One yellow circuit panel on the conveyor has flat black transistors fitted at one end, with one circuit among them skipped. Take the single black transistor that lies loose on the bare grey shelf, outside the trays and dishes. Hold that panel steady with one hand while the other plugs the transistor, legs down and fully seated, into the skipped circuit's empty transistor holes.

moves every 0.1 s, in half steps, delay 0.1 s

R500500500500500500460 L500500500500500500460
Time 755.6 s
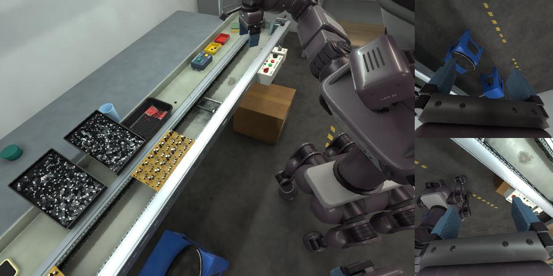C553 R531608452499600501474499596094e596602494 L552612243500600501526500403094e625570196

R493504501500502500460e503490499 L497502505503498499460e481530485
R482512500500504500460e504472497 L491506513505496496460
R465520498500508500500e502454496 L482512522508492493500
R452528497500512500500e488454496 L475518530512486490500
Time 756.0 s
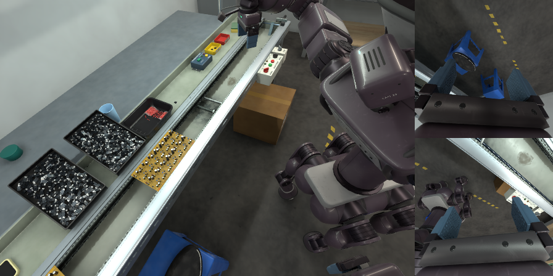C553 R529610452500600500476500597090e597600494 L551612245502600503528502404087e620577192

R446532499501514503460e475466496 L472516537514484489460
R435540500501516503466e459476497 L468520549516484486460
R420548499499518502500 L460526556520480483500e419548508
R410554496500520500500 L453530561523476482500e428534512
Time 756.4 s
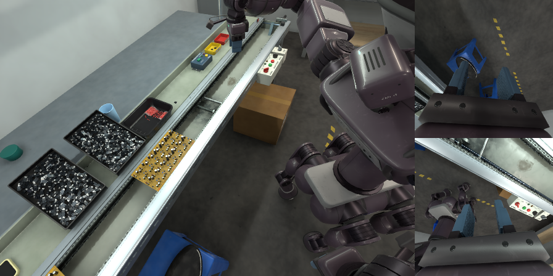C553 R515617452499600501487499599035e592592493 L545616254510598515540510409053e600598189

R411554497501522503500 L453524564524476483500e431538516
R409554498501522503500e423496487 L453526564524476483500
R407554497501522503500 L453528561524476483500
R407554497501522503500 L453526561524476483500
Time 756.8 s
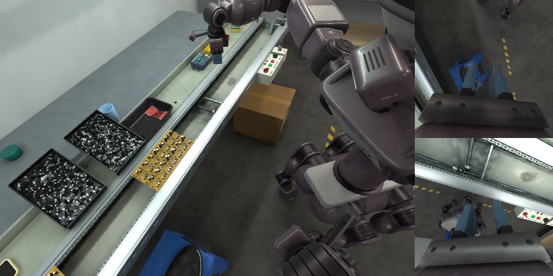C553 R496629451499600501503499600034e576588491 L535622268519592534557517420025e584607192

R411552499501522503500 L454524562524476483500
R409552498501522503500 L452526563524476483500
R407554497501522503500 L452528563523476482500
R407554497501522503500 L453526561523474482500
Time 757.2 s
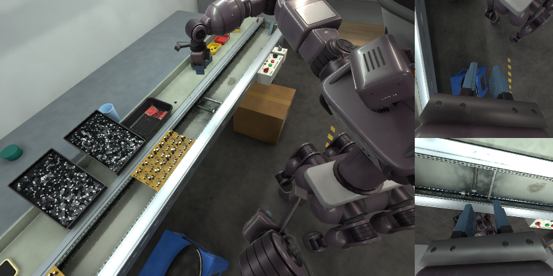C553 R476641450498600501519499598034e559586485 L525627282523582553573521435025e573618198

R408552499501522503500 L451524560524474483500
R408552499501522503500 L450526562524476483500e469542529
R407552497501520503500 L450526562524476483500e471540530
R409552498501520503500 L451524560524474483500
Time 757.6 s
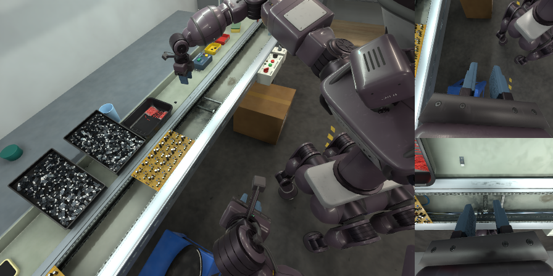C553 R459651450498600501533500594034e540584474 L516632294523570568585520450025e564627205

R411552499501520503500 L449524559524474483500
R424552499501518503500 L449524559524476483500
R445556498501514503500 L449526559524476483500
R469556500501508503500e460522455 L450524557523474485500
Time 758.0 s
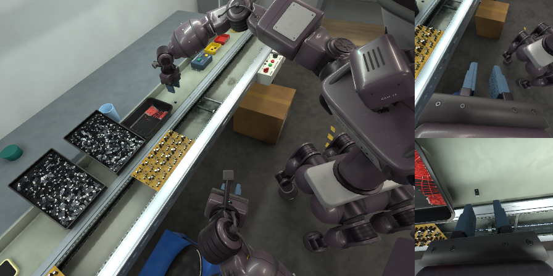C553 R439665449498600502547500588034e523587459 L504638309518552584595513472025e558637213

R485554499e474518468 L452520554521476486500
R496542500 L463518541517482489500
R499532502 L475514527511486492500
R500514500 L487506511506492497500
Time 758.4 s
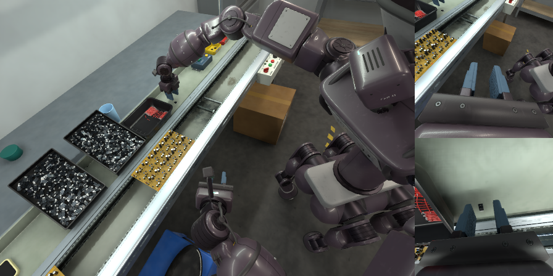C553 R436675449497600502549500587034e516592452 L496642319510539591599506486025e554646221

R501504498 L495500502
hold
hold
R498504499500500500488
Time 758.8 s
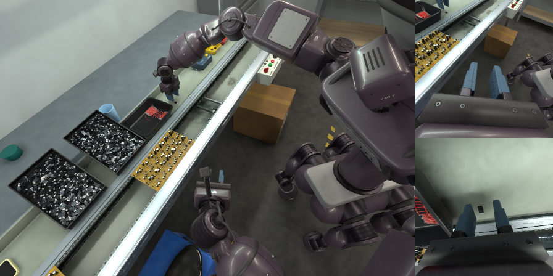C553 R436677449497600502549500587034e516593451 L494642320508537593599505490025e554647222

R496508495
R492516494
R491522495
R493518496
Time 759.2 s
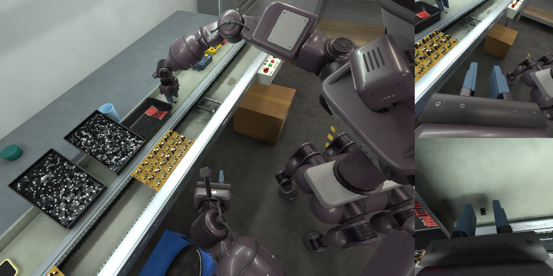C553 R435679448497600502549500587026e515594450 L494642320508537593599505490025e554647222

R493510496
R496504498
hold
hold
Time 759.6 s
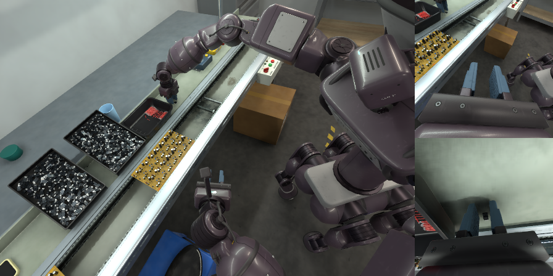C553 R434681447497600502549500587022e513596448 L494642320508537593599505490025e554647222

R500500500500500500503
R500504500
R500506500500500500496
hold
R500502500
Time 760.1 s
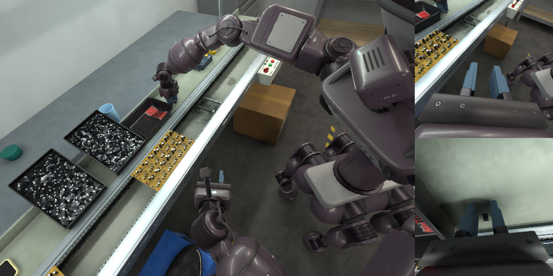C553 R434682447497600502549500587025e513597447 L494643320508537593599505490025e554647222

hold
hold
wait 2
R500502500
R500504500
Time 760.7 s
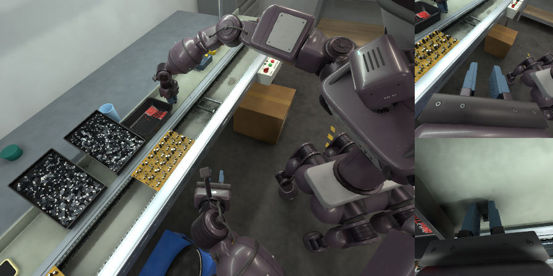C553 R434682447497600502549500587018e513597447 L494642320508537593599505490025e554647222

R500506500
R500506500
hold
R500500500
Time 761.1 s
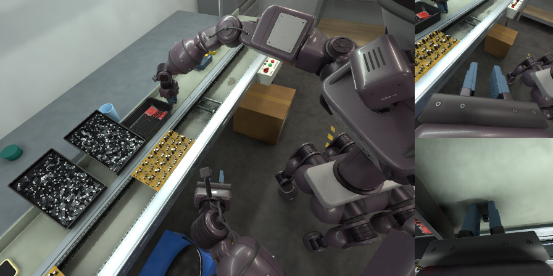C553 R434683447497600501549500587018e513597447 L494642320508537593599505490025e554647222

hold
hold
hold
hold
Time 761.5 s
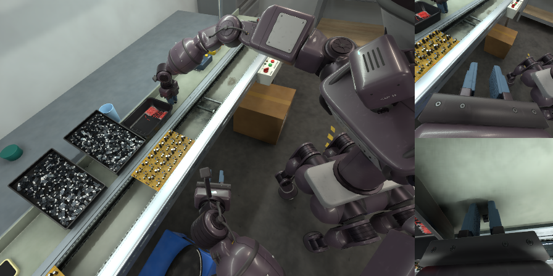C553 R434683447497600501549500587018e513597447 L494642320508537593599505490025e554647222

hold
R500500500500500500482
hold
hold
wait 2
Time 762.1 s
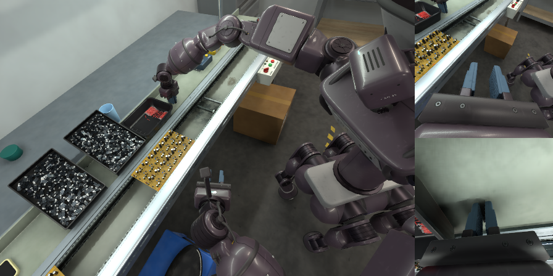C553 R434683447497600502549500587009e513597447 L494642320508537593599505490025e554647222

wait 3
R500488500 L498502504501498498500
R501474498 L494502508504496497500
R503450495499500502500 L487506516506494497500
R504436488500500504500 L482508522507492495500
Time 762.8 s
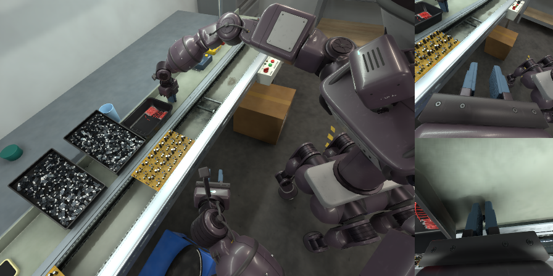C553 R434679447497600502549500587009e514595448 L493643321506535593600504492025e554648223

R511436470498498512500 L478510525508490493500
R519446447498496521500 L476510524511490492500
R525458430497494528500 L477512526511490492500
R528464420495494531500 L477512526511488492500
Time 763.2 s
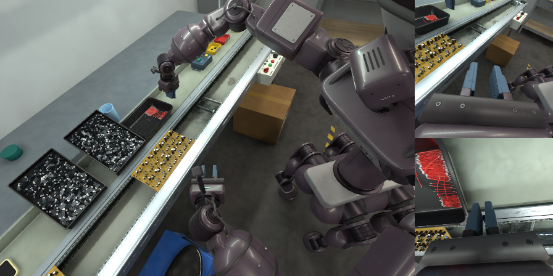C553 R437666439484599501547507588009e520586455 L488645327502528596600499499025e552651227

R528466415494494533500 L477512526511488492500
R529464414493494535500 L477510526511488492500
R529462414495494536500 L475510526511490492500
R531464415496492534500 L477512526511490492500
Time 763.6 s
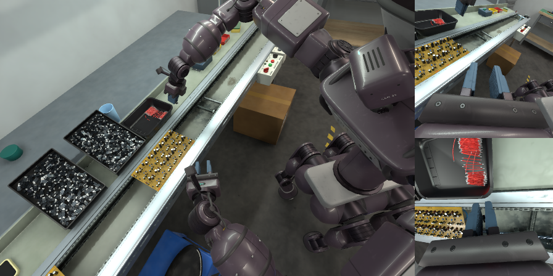C553 R443658421460592497540521589009e529581464 L483647333495521598599492507025e551656232

R531464415496492534500 L477510526509488491500
R530462416496494534500 L475510526509488491500
R530460416496494534500e501502498 L475510526510488494500
R528462415496494534500 L478512525510488494500
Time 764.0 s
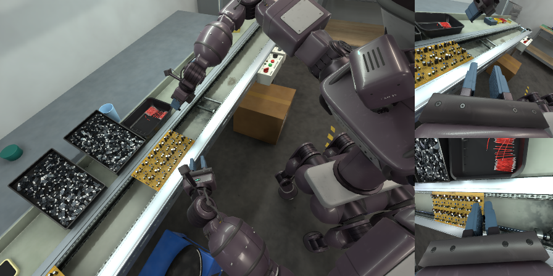C553 R450649403438578492529532590009e532579466 L478649339488514598598485514025e550659238

R530462416496494534500 L478512525511490492500
R531458415495492536500 L476512524511490492500
R530460416498494535500 L479508523508490493500
R530460416498494535500 L483500520507492495500
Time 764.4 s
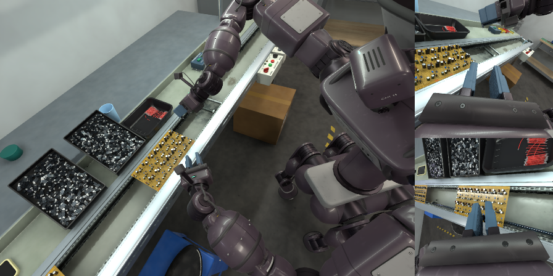C553 R457641385420559487515540590009e529579463 L473652344481507598596478520025e549663245

R531460415496494534500 L487492516
R532460417496494534500 L490488511501498498500
R528464420496494534500 L491484509
R524472423497494532500e457502435 L494484508
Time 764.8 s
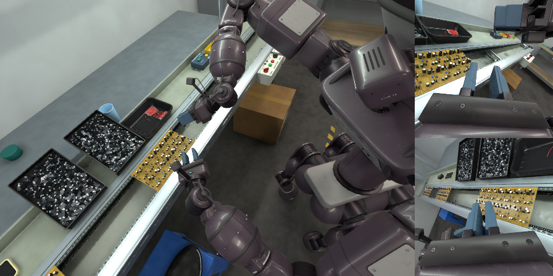C553 R463633369410540483502544590009e522576453 L471650347479505598595476522025e548663248

R512492434499494524500e460510439 L494482508
R501512451499496515500e466522448 L494484508
R493520469e476524467 L495490506
R492520485e486520484 L498492504
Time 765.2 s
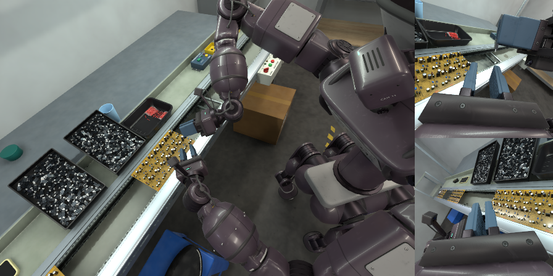C553 R466631355405522479491545589009e513578441 L469647349479505598594476522025e545661249

R495512493e493512492
L500498500
hold
hold
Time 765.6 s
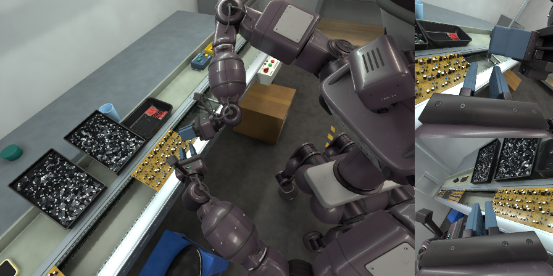C553 R465633352405522479490545589009e511581438 L469646349479505598594476522025e545660249

L501502503501500498488
L503502508
L502498514502500496500
L501494516502500496500
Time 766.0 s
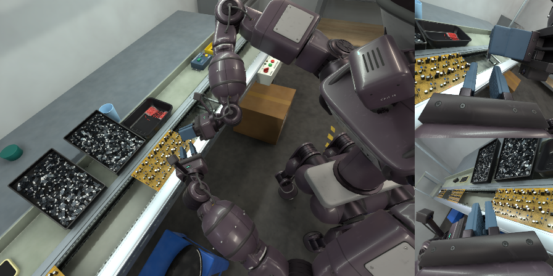C553 R465633353405522479491545589009e511580438 L469646350479505598594475522025e544660249

L498492512
L496490507
L496490503
L498494504
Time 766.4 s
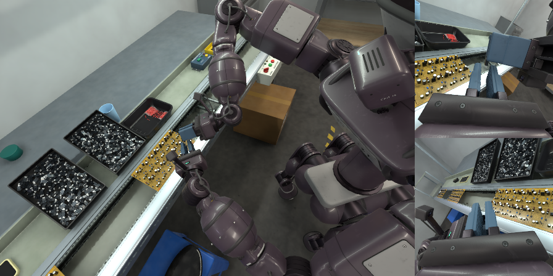C553 R465633353405522479491545589009e511580438 L469644352479505598594473522013e543659251

hold
hold
hold
L500498500500500500486
hold
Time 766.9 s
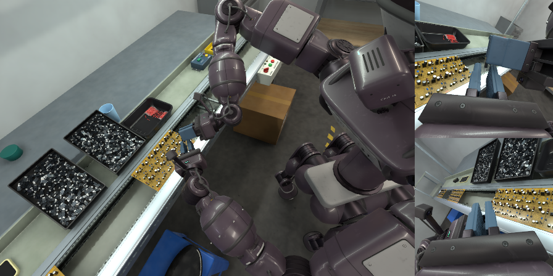C553 R465633353405522479491545589009e511580438 L469644353479505598594473522013e543659251

L500500500
hold
hold
hold
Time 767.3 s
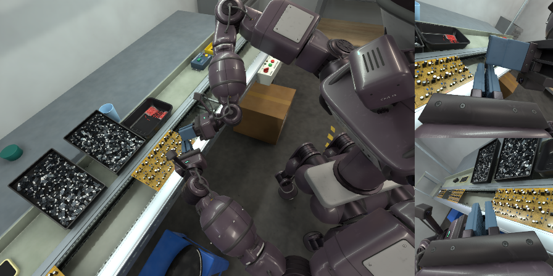C553 R465633353405522479491545589009e511580438 L469644353479505598594473522004e543659251

hold
hold
R500500500500500500514
R500500500500500500509
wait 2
R499498502500500500503
R501496503
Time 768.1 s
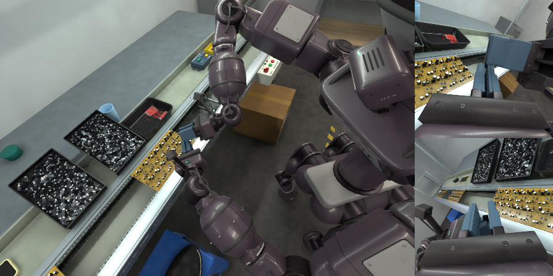C553 R465633353405522479490545589018e511580438 L469644353479505598594473522004e543659251

R504490505502498501500
R507486508501496503500 L498500499499504502500
R509484509502488505500 L499498497495510506500
R508486506503478508500 L499498497492518512500
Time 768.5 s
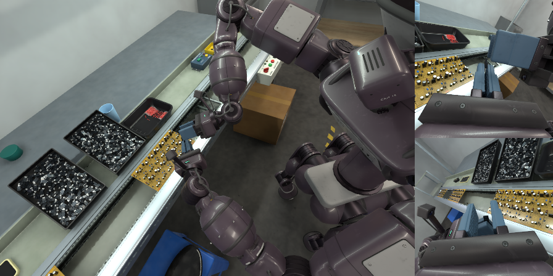C553 R465632353405522478489544589026e512580440 L469644353479505598594473521004e542659251

R507488504503472511500 L497498496491524513500
R506492501505470512500 L497500496488526514500
R506494501505468512500 L496498495488526514500
R506494501507468513500 L497496496487526516500
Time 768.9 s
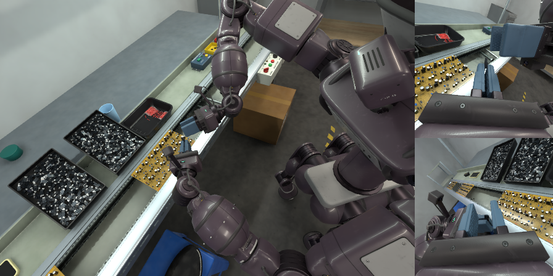C553 R467629354409515461469540586026e517580448 L468643352495511599598484507004e539655254

R508496502509468514500 L496496498487526516500
R508498497511470513500 L496498495487526516500
R506500497513470514500 L496500495490528515500
R506500497513470514500 L497498496490528515500
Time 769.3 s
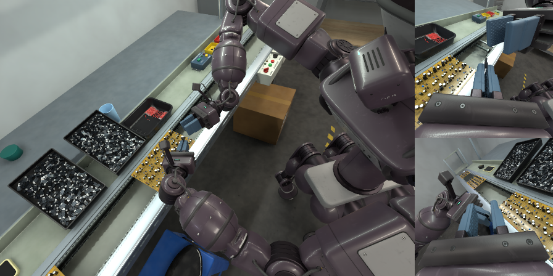C553 R468628354419510442447530579026e522581456 L468643351512520597599496488004e534649259

R505502498514470512500 L496498498487526516500
R505502496516472513500 L497496496487526516500
R501502494518474514500 L497496496487526516500
R499504493520474513500 L495498497487526516500
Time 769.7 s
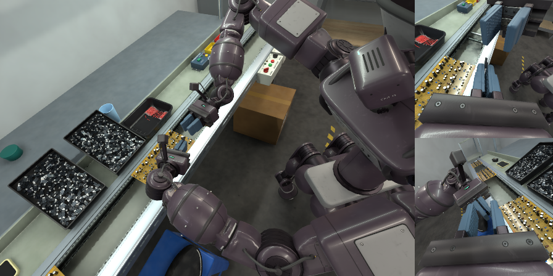C553 R469628353433510426428516568026e525581460 L467643351529530591595506468004e528640265

R499504493521474511500 L495498497487526516500
R499504493520476510500 L496496498488526514500
R498504495518482509500 L497496496491522513500
R499504497512488506500 L498498499494514508500
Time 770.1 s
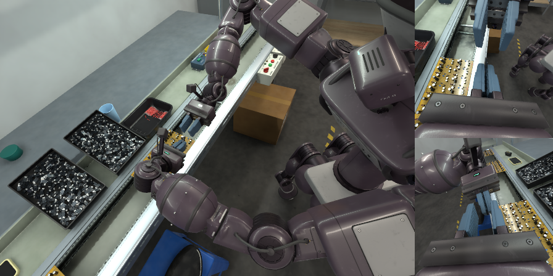C553 R469628352445515418417501556026e526581461 L466642350540540582587512452004e524631273

R500502500507494504500 L499500497495508504500
hold
R500500500500498500500
hold
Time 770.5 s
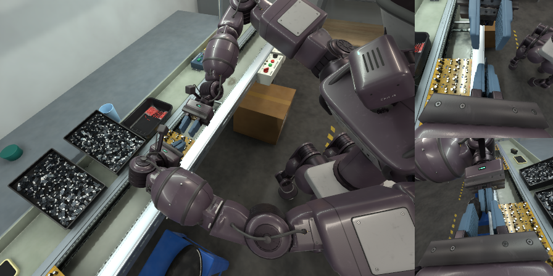C553 R469629352451520415413493549026e526581461 L466642350546546576581515443004e523627276

hold
hold
L500500500
hold
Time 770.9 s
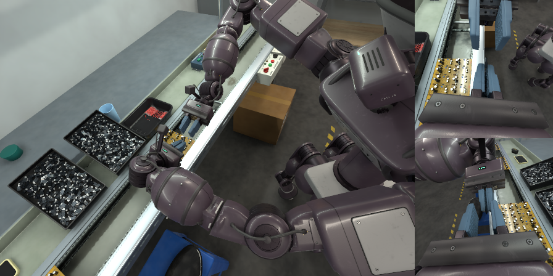C553 R469629352451520415413493548026e526581461 L466642350546546576581515443004e523627276

R501498498
hold
hold
hold
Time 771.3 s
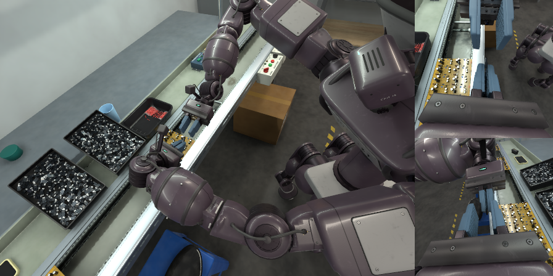C553 R469629351451520415413493548026e526581461 L466642350545546576581515443004e523627276

R496500495497500501487
R494498490495502502500
R489502486495502502500
R488504485495500502500
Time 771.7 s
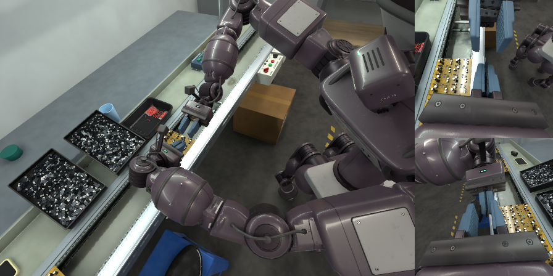C553 R468629350451517415413494549026e525582460 L466642350545546576581515443004e523627276

R490506488
R494504495
hold
hold
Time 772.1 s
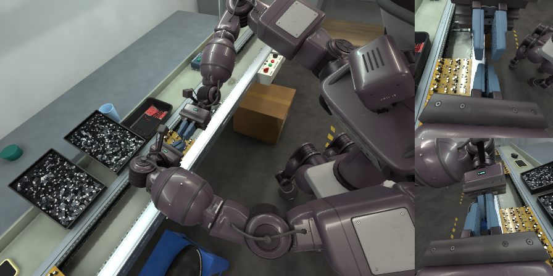C553 R467629348451515414413494549013e523582457 L466642350546546576581515443004e523627276

hold
R500502500
hold
R500500500500500500487
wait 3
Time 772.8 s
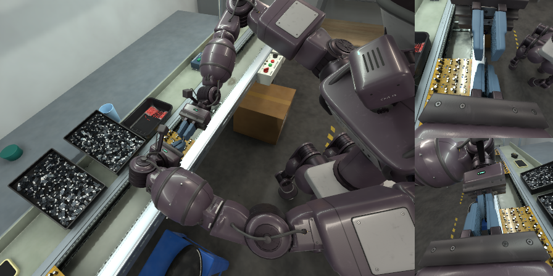C553 R467630348451515414413494549013e523582457 L466642350545546576581515443004e523627276

hold
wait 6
R499502502
hold
hold
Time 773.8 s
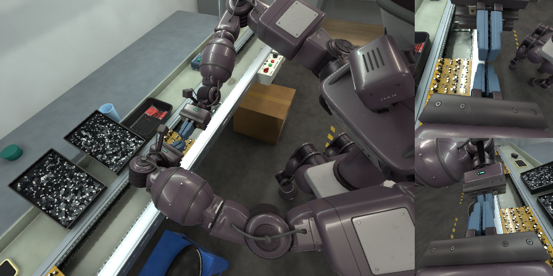C553 R467630348451515414413494549003e523582457 L466642350545546576581515443004e523627276

hold
L500498500500500500515
L500500500500500500510
hold
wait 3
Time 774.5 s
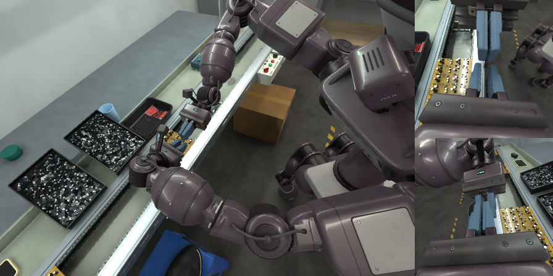C553 R466630348451515414413494549003e523582457 L466642350545546576581514443014e523627276

R502498501 L499502497
R503496504 L496504495
R504496509503500499500 L491510491501500503500
R504500513505500494500 L487518491501502507500
R495512518513500489500 L488524494500504513500
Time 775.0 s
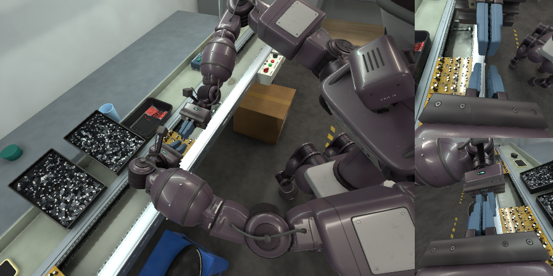C553 R467629349451516415413494549003e524582458 L465643349545546576581515443014e523627277

R483526520520500483500 L490526502500506522500
R476538524524500479500 L494528508500508530486
R474542525525500477500 L494530512501510532500
R471544525528500476500 L494530515500512534500
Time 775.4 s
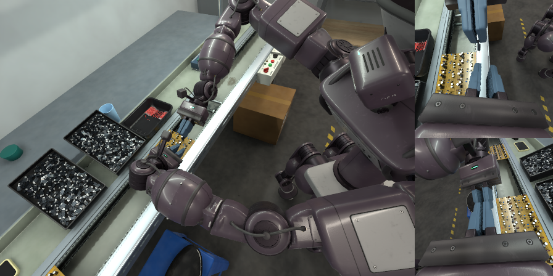C553 R464634353454532418413498548003e525581459 L463649349541552575575528440014e523627278

R472542524528500476500 L494528515499512536500
R472542524528500476500 L495528513499510536500
R473542526528500476500e482474461 L494528515500510534500
R473542526528500476500e479478458 L493528517500510534500
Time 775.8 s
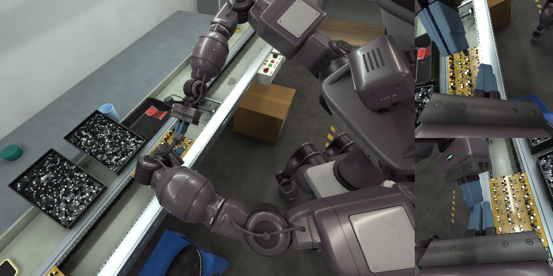C553 R459642358460553425412503548003e522577454 L462654352533560572562544435000e523630277

R473540526528500476500 L494528515500510534500
R473542526528500476500 L495528513500510534500
R473540526528500476500 L494526515500510534500
R478540525526500480500e476508460 L494526515500510534500
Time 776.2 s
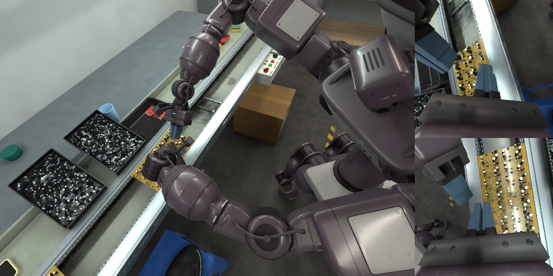C553 R453652363472573438413509549003e517574445 L461660355522567571544558431000e524633276

R481542519523500482500 L494530515500510531500
R486546513515500488500 L495536513501508525500
R492548507508500493500 L498542508500504518500
R498540504 L499538502500502509500
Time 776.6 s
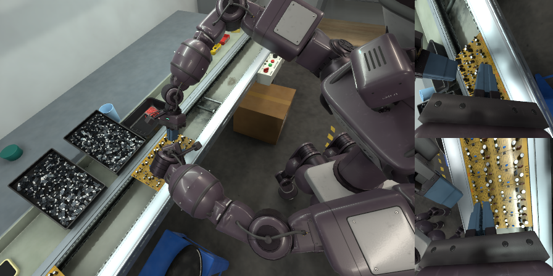C553 R448662368485587453415513551003e512576437 L459667359510571570522567429000e526636276

R502524501 L499526502
R500512500 L500516500
L500508500500500500500
hold
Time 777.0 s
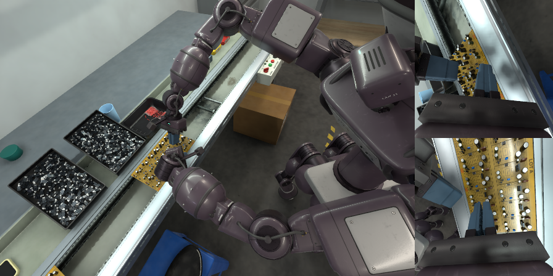C553 R448668368486588454415513551003e510579435 L459674359508571570518568429000e527639276

hold
R502500501
R500504500 L500504500
R498508499501500503500 L500510500
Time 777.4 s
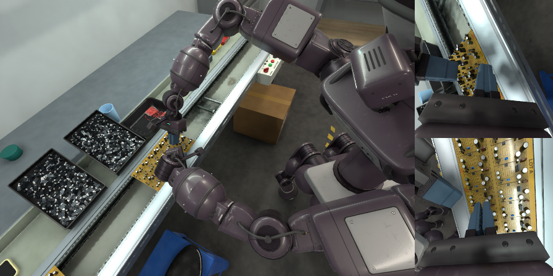C553 R448668368486588454415513551003e510579435 L459674359508571570518568429000e527639277

R496512495500500504500 L500514500
R497518494499500506500 L499518502
R498518495497500505500 L499518502500498500500
R499514497 L497514501
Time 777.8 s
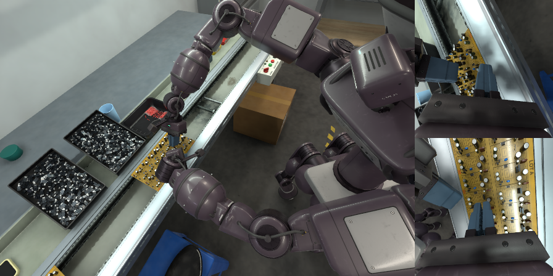C553 R447671367483587454415511551003e510580434 L459677359508571570518568429000e527640278

R498506499 L498506499
hold
hold
hold
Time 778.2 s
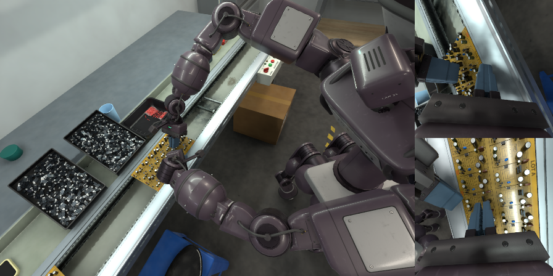C553 R447673367482586453415510551003e509582434 L459679359507571570519568429000e528641278

L500502500
L500504500
L500506500
hold
hold
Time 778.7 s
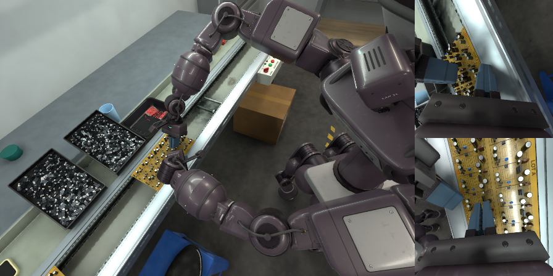C553 R447673367482586453415510551003e509582434 L459679359507571570519568429000e528641278

hold
R500502500 L500504500
R500504500 L500506500
hold
R498502499 L500506500
R498502499 L500508500
